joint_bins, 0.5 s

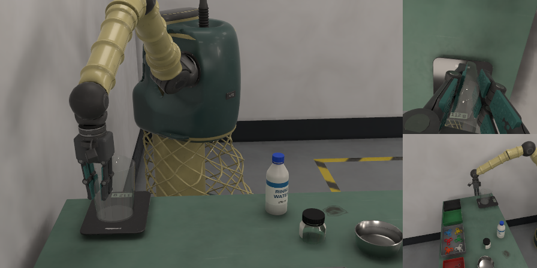R joints 150 35 -45 72 0 -65 1, 552 -903 143, -2 1 -100, -82 -57 0, 21. Torso joints 484. Camera 1469 -1470 708, -65 66 -38, 72 70 -2

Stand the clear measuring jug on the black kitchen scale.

119 135 133 113 129 111 128 0 128
